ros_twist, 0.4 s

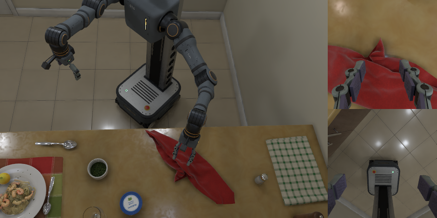R 606 27 232, 0 0 -100, 0 -100 0, 106. L 532 658 123, 45 20 -87, 27 -96 -8, 55. Camera 918 759 1295, -39 -24 -89, -66 75 8

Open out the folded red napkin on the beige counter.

right_twist: {linear: {x: 0.000, y: 0.000, z: 0.000}, angular: {x: 0.00, y: 0.00, z: 0.00}}
right_gripper: {position: 0.106}
left_twist: {linear: {x: 0.066, y: 0.039, z: -0.051}, angular: {x: -0.09, y: -0.04, z: -0.02}}
left_gripper: {position: 0.041}
